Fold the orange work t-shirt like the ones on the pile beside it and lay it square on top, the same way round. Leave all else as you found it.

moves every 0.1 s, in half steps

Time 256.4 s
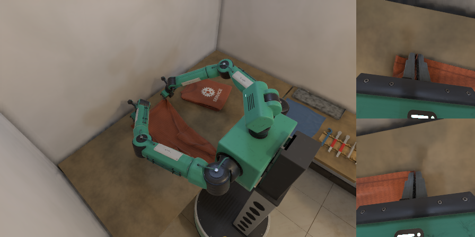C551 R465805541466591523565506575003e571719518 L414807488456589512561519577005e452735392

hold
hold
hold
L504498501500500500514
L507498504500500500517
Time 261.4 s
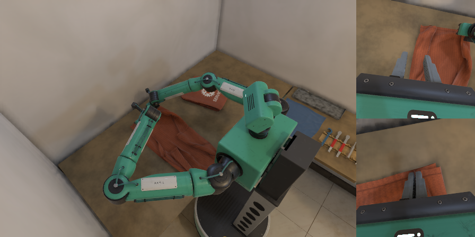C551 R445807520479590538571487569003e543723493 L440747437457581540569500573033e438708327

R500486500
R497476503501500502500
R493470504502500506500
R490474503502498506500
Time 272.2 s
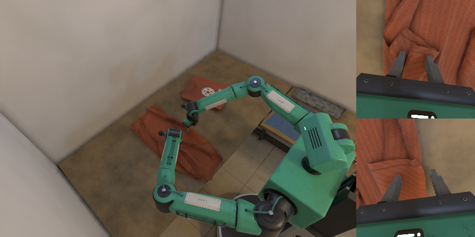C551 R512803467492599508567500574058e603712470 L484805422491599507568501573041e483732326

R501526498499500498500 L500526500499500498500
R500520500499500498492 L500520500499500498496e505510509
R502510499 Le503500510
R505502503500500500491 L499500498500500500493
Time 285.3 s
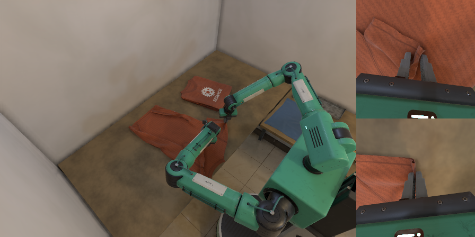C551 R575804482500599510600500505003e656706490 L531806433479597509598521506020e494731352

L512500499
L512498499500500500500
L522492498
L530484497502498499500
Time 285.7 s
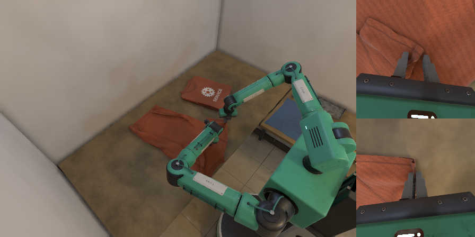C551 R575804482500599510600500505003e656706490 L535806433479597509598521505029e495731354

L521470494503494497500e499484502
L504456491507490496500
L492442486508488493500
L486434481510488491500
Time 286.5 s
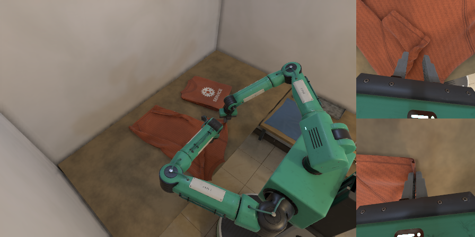C551 R575804482500599510600500505003e656707490 L531784427483597518596512524029e488721341

L446450466512484499500
R499496498 L439450464512484499500
R499484498500496500500 L432452461512484499500
R501470496500490500500 L426454459512482499500e477484415
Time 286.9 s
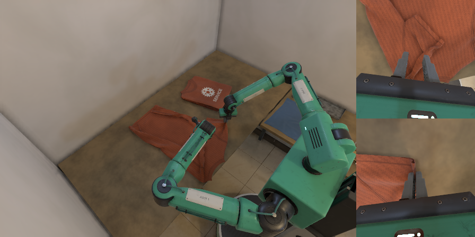C551 R574803482500599510600500506003e657706490 L518774420482595525593508536029e482718325

R500462494502486499500 L423456458514482498500e484484417
R498460492502486499500e501482498 L423458458514482498500
R493460492500486500500e497478497 L421458458512484499500
R492458488499486498500 L424458462512484499500
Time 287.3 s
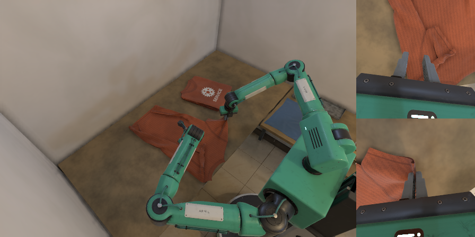C551 R574795481499599511599500517003e658702490 L501764411479593532587503549029e479714306

R491458484499484498500 L427460463513486500500
R487454483500482500500 L428458467513490502500
R484454482499482498500 L428460469513490502500
R483456478501482498500 L429462471511490503500
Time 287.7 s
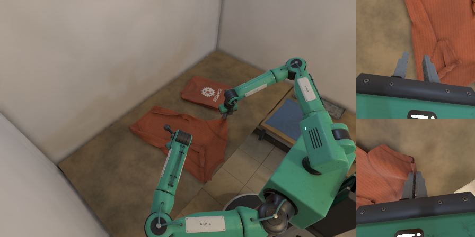C551 R571786477499599510596498529003e657698489 L485756403476589539583498556029e480714291

R478456473501482498500 L429466471512492505500
R474458468501480498500 L430468473512492505500
R471458465501480498500 L432470474511492503500
R470460461501480498500 L433470478511492503500
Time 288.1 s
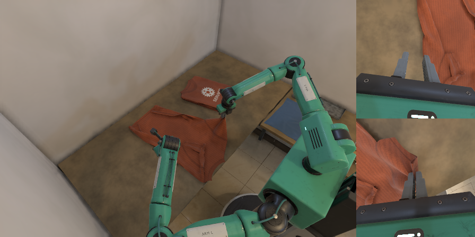C551 R565777471499599511590496543003e652694487 L470749397471585544579495561029e481714281

R467462460501480498500e454476486 L438472479511492503500
R462466457501478498500 L442476479509494502500
R459470454501478498500 L446478480509494502500
R458474450501478496500 L449478484509494504500
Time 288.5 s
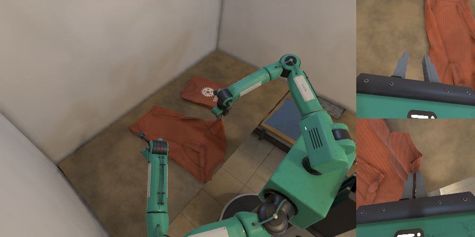C551 R557770461499599512582494556003e642689484 L456744393468581549576491565029e483715274

R458478448501478498500 L454480484507494504500
R455484446501478498500 L463486488507496502500
R454488443503478497500 L481492493
R453492441503478497500e430490468 L495494497
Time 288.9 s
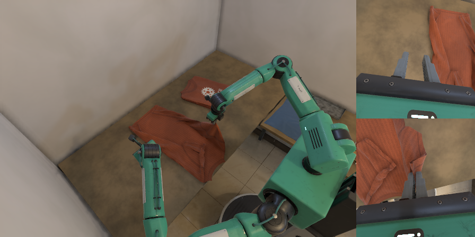C551 R547766449500599514572490569003e629687479 L448741390465578552574489566029e483715272

R454498443504478499500 L502496499
R455504445504478499500
R455510446503478497500
R457514446503478497500
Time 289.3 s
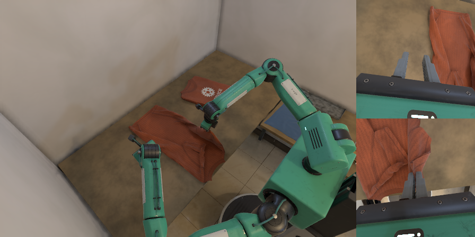C551 R536767437500599517559487580003e615686471 L448741390465578552574489566029e483715272

R458518448504478499500
R458522450504478499500
R461526453502478499500
R464530454502478499500
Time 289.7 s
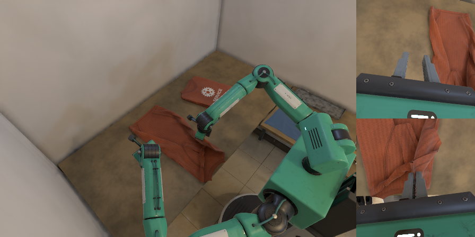C551 R527772426499598519545484588003e602690464 L448741390465578552574489566029e483715272

R467534458502480499500
R470536463502480501500
R472538467502480501500
R476538469502480499500e461524468
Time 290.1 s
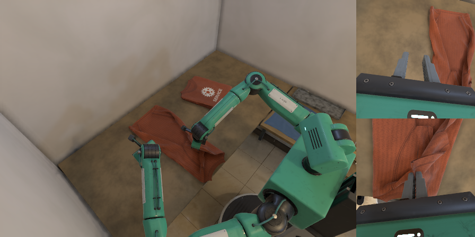C551 R519781417496598520531482593003e593696457 L448741390465578552574489566029e483715272

R480540473502480499500 Le499494504
R483542476502482501500
R488540479502482501500
R491540484502482501500
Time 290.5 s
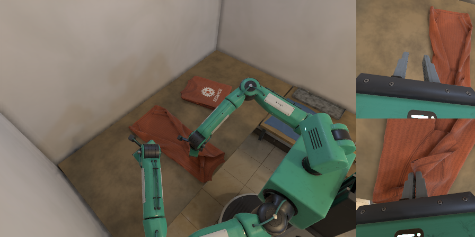C551 R515790412494597522517480596003e588700452 L448741390465578552574489566029e483714272

R492540486500484500500
R493538490500484500500
R495538491500484500500
R498536494501486502500
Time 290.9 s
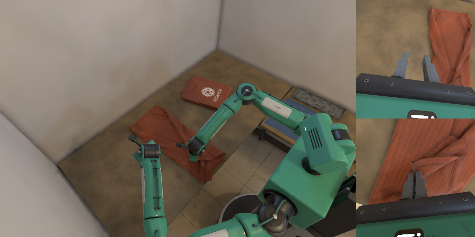C551 R513799409491597521505479598003e585706450 L448741390465578552574489566029e483714272

R501534498501488502500
R501528498500488500500
R502516499500492500500
R502504499
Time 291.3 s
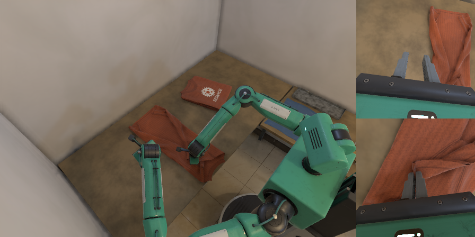C551 R512805409489597521498479598003e584710450 L448741390465578552574489566029e483714272

hold
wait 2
L504498501
L505498503
L507496502
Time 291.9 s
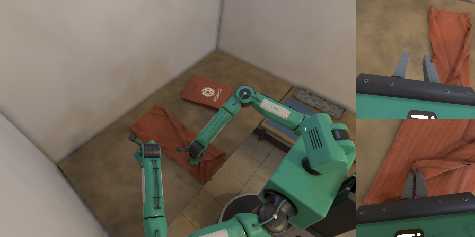C551 R512805409489597521497479598003e584710450 L448741390465578552574489566029e483714272

hold
hold
L502498501
R502498499500500500514
R503500497500500500507
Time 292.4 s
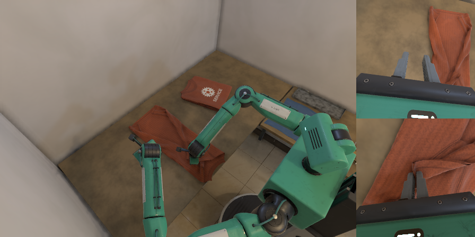C551 R512805409489597521498479598013e584710450 L448741391465578552574489566029e483714272

R504500493500500500514
R503498489
R503498489500500500510
R502498491
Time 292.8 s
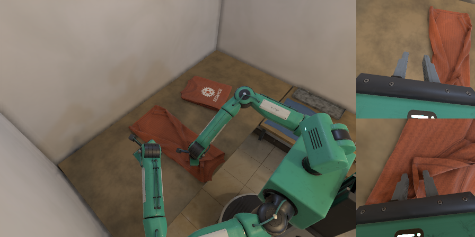C551 R512805407489597521498479598030e583710449 L448741391465578552574489566029e483714272

R503498489
R504492478
R504484472
R505472482497504503500
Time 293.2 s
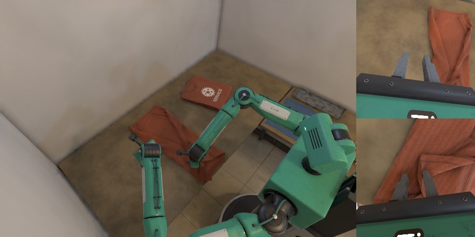C551 R513803402489597520498479598030e582710447 L448741391465578552574489566029e483714272

R506460498495508506500
R512448511494512508500
R515438514492512509504
R518436518493514510500
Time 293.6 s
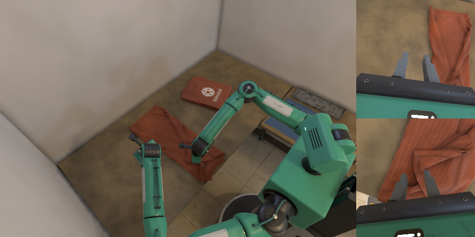C551 R515792404485597516507485599034e587703452 L448741391465578552574489566029e483714272

R519440522495516510500
R521444529495516512500
R522448539496518514500e546464535 L504498499500500500505
R525450549498518513500 L514502504498498501500
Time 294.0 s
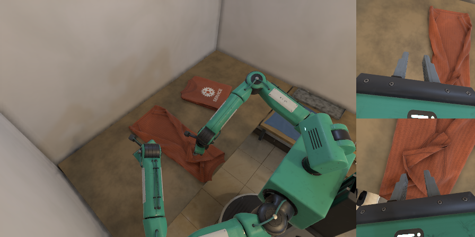C551 R519780412478596516522489597034e596695460 L448742391465578551574489567034e483715272

R528450554498518513505 L523506508
R529452562496520514500 L531508514496498501500
R526454567496520516500 L534510515494498502500
R525456570498518515500 L539512518494498502500
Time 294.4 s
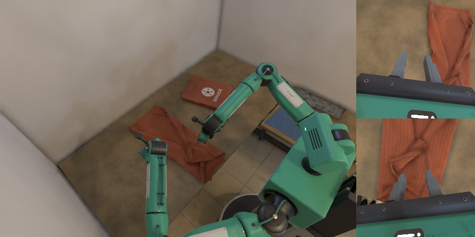C551 R524770425469594517536495593039e609690469 L455744394464580548573492568034e482715275

R524458568498518513500 L543516519496496501505
R523462566500520513500 L543516519496496501500
R523466564501520512505e552484522 L543516519494498502503
R520466563505518511500 L545516518494496502500
